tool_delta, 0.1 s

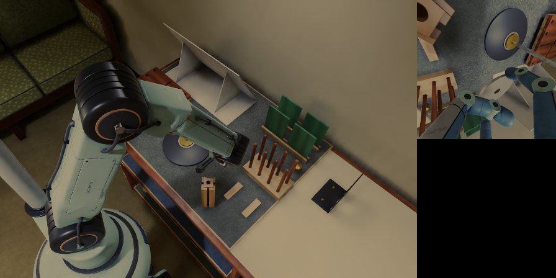R 35 854 528, -9 86 51, -17 -51 84, 60, tips 0 28 102, 37 20 148, -38 20 148. Base. Camera 1876, 0 83 56, 100 0 0

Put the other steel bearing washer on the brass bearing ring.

R524550498500510485485t500500500i495499500m505499500 B500500500
